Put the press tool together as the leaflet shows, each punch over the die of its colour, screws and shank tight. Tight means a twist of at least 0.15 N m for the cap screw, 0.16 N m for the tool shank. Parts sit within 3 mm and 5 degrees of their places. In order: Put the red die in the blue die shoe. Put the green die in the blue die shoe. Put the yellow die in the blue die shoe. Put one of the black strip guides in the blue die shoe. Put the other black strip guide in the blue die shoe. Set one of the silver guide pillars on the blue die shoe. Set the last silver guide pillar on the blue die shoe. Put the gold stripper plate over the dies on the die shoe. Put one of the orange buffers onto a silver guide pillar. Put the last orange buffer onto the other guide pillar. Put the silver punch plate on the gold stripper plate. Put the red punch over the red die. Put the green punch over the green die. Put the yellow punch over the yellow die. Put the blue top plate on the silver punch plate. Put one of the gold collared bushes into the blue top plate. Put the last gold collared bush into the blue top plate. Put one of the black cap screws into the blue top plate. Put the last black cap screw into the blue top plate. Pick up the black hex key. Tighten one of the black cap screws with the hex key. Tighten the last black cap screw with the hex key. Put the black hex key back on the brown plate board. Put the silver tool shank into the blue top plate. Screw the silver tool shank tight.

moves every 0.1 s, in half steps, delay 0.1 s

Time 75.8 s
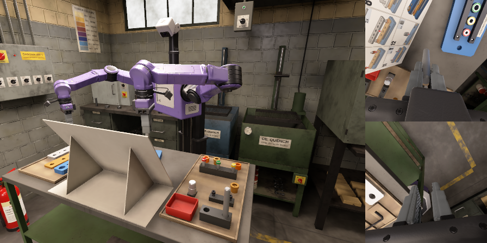C518 R331593525501600500433500575023e377522594 L464568429501600500507500600015e548518447

L389510594
L387514592
L385520588
L387530584e381474514
L393546574e386492512
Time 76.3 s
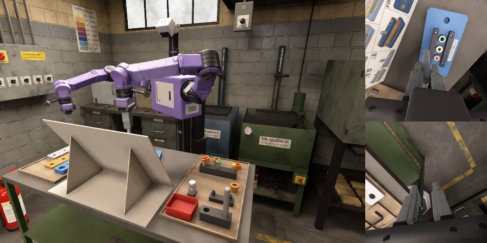C518 R331593525500600500433500575023e377523594 L440571448501600500507500600015e526505448

L406558565e398506510
L434564546
L461556529
L484538513
hold
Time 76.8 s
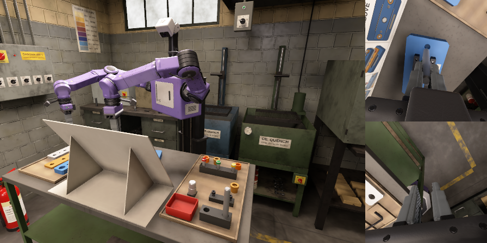C518 R331593525501600500433500575023e377522594 L425582459501600500507500600015e506505451

hold
hold
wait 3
L502500500
hold
hold
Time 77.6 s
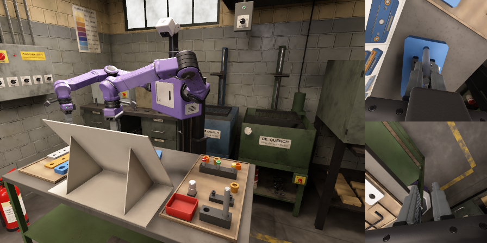C518 R331593525501600500433500575023e377522594 L424584459500600500507500600015e505506450

L500508500
L500518500
L500526500
L500528500
L500528502
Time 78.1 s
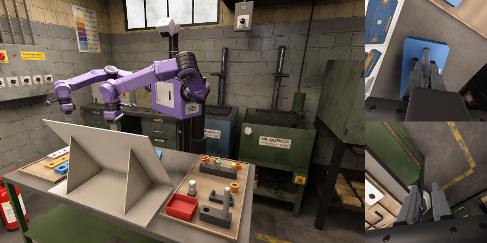C518 R331593525501600500433500575023e377522594 L424587459500600500507500600015e504507450

L500528502
L500520502
hold
L502502500500500500500
hold
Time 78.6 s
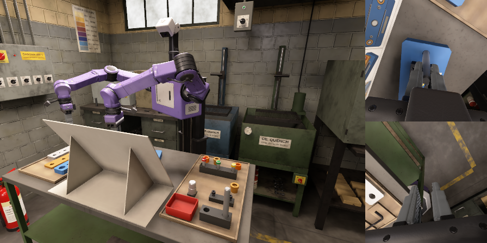C518 R331593525501600500433500575023e377522594 L424591459500600500507500600015e503508450

hold
L500504500500500500510
L500504500500500500508
L500502500
hold
